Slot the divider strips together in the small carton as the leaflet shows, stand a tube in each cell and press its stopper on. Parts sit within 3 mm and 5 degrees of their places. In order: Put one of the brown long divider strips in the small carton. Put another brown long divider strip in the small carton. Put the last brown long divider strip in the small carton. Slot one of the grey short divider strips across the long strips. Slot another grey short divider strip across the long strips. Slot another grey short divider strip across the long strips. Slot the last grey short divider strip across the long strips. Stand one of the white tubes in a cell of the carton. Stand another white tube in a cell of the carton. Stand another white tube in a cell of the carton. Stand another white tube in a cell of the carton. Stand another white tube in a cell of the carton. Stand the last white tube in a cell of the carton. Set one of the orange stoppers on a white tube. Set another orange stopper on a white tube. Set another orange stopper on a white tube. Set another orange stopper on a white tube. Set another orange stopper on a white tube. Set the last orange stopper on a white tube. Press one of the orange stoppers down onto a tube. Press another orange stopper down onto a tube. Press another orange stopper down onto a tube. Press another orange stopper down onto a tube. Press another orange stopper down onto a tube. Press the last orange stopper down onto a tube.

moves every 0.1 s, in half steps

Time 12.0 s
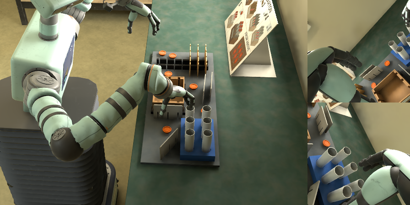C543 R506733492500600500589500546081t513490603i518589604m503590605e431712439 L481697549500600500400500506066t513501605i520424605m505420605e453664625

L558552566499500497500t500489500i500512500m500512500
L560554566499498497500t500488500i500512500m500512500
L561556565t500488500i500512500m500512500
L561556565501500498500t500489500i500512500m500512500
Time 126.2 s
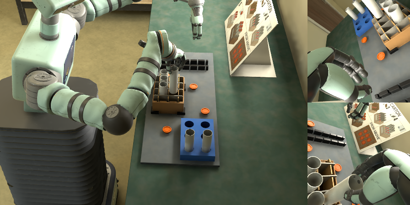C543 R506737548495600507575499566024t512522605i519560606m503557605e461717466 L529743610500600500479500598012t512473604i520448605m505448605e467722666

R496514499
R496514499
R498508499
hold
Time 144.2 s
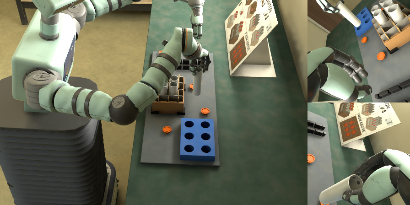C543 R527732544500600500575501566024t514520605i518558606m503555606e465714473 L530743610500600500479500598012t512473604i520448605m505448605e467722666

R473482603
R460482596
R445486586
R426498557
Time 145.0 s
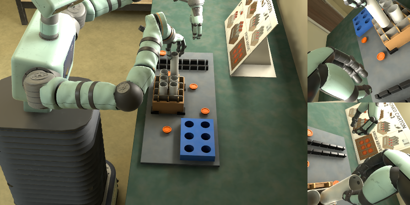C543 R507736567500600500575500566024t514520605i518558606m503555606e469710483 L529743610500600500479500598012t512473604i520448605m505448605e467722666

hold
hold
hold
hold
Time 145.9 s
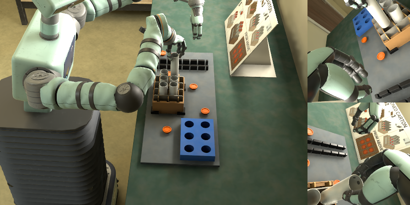C543 R508736567500600500575500566024t514520605i518558606m503555606e468711483 L529743610500600500479500598012t512473604i520448605m505448605e467722666

R497496497
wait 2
R496496499502500501500
R496496499504500500500
R496500499
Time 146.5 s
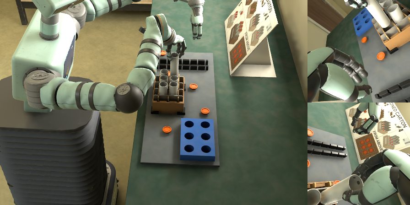C543 R507736567500600502575499566024t514520605i518558606m503555606e468711482 L530743610500600500479500598012t512473604i520448605m505448605e467722666

R496506499
R496510499
R498512499
R498514499
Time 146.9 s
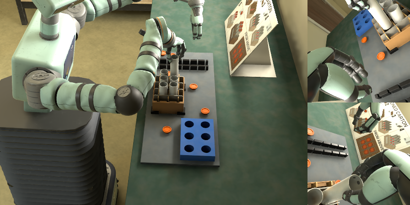C543 R507738567500600502575499566024t514520605i518558606m503555606e468713481 L529743610500600500479500598012t512473604i520448605m505448605e467722666

R497512497
R497504497
hold
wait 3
R497496501
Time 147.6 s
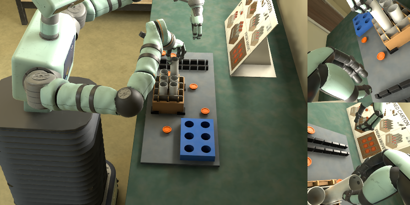C543 R507740567500600502575499566024t514520605i518558606m503555606e468714481 L529743610500600500479500598012t512473604i520448605m505448605e467722666

hold
hold
hold
R497514497
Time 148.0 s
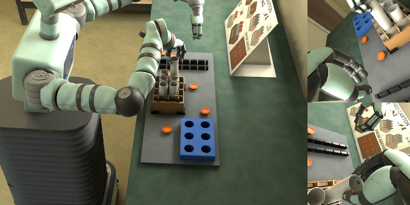C543 R507741567500600502575499566024t514520605i518558606m503555606e469714481 L529743610500600500479500598012t512473604i520448605m505448605e467722666

R497532497
R497546497
R498554499
R498548499502502501500
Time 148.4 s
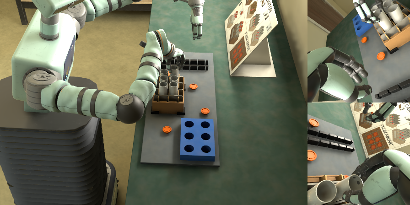C543 R507752567500600502575499566024t514520605i518558606m503555606e469720480 L530743610500600500479500598012t512473604i520448605m505448605e467722666

R496536499
R496518499500500500500
R496504499
hold
hold
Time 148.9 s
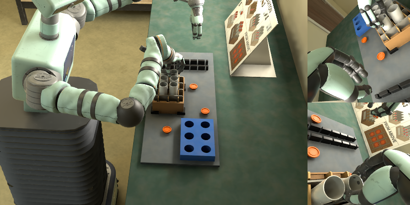C543 R507756567499600502576499566024t514520605i518558606m503555606e469723480 L529743610500600500479500598012t512473604i520448605m505448605e467722666

R499498497t498493500i500505500m500504500
Rt498491499i500504500m500503499
Rt498490500i500504500m500503499
Rt499494500i500503500m500504500
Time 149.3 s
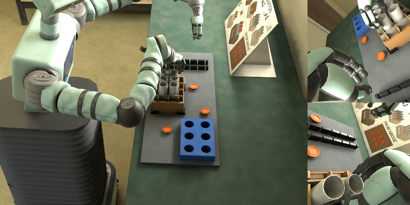C543 R507756567499600502576499566036t512512605i518562606m503558605e469724480 L530743610500600500479500598012t512473604i520448605m505448605e467722666

Rt499500500m500505501
Rt500504500
Ri500500499
hold
Rt500502500
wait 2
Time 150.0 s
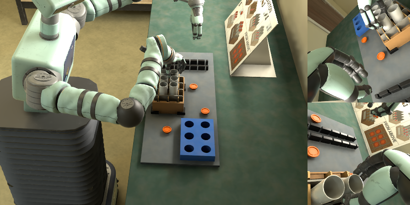C543 R507756567499600502576499566035t512515605i518563605m503563606e469724480 L530743610500600500479500598012t512473604i520448605m505448605e467722666

R498484499t501498499i502502500m503503499
R498468499
R500450494t501498500m502502500
R507438488
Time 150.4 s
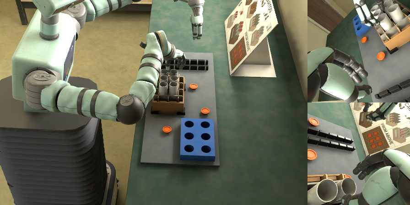C543 R508750566499600502576499566039t513513604i520565605m506565605e469720480 L530743610500600500479500598012t512473604i520448605m505448605e467722666

R527448470
R543470455
R534496462
R517510479
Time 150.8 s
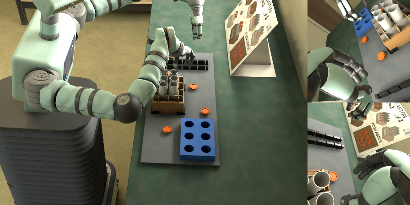C543 R515743559499600503575499566040t513513605i520565605m506565605e467717477 L530743610500600500479500598012t512473604i520448605m505448605e467722666

R506508491
hold
hold
hold
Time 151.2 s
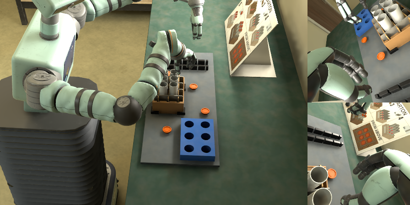C543 R516745558499600502576499566040t513513605i520565605m506565605e467718477 L529743610500600500479500598012t512473604i520448605m505448605e467722666

Ri500501500
Rt500497500i499504501m500496498
Rt500490501i498512502m499483489
Rt500483500i496518500m499476476
Rt500481499i495518498m500477465
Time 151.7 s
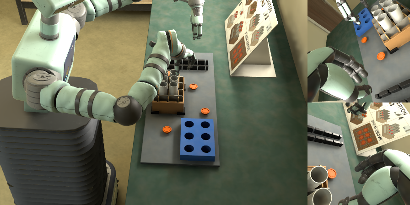C543 R516745558499600502576499566047t513504606i518577607m504549594e467718477 L530743610500600500479500598012t512473604i520448605m505448605e467722666

Rt500486498i495512497m501488470
Rm501496482
Rt500497499
Rm500500497
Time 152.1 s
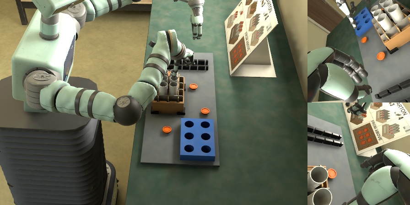C543 R516745558499600502576499566060t513490603i513589604m505537563e467718477 L530743610500600500479500598012t512473604i520448605m505448605e467722666

R499498497t500506501i499497501
R506506490t500512501i499492501
R516518481t500515501i500489502
R533536466t500512500i500489500
